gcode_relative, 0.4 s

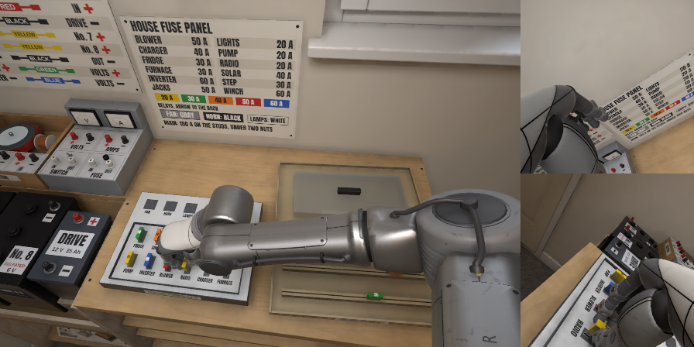R 549 8 67, 5 6 -100, 5 100 7, 2, tips 17 39 134, 26 58 135, 7 57 136, -11 47 60. L 688 70 619, 0 0 -100, -100 0 0, 104, tips 9 10 133, 25 -112 135, 7 -113 135, -11 -113 131. Base. Camera 257 -187 711, 65 4 -76, 2 -100 -3

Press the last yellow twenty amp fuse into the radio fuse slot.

T1 G91 G1 X-0.1 Y0.4 Z-4.1 A0.0 B0.0 C0.0 S0.0
T1 M100 (thumb) -1.0 0.0 0.0
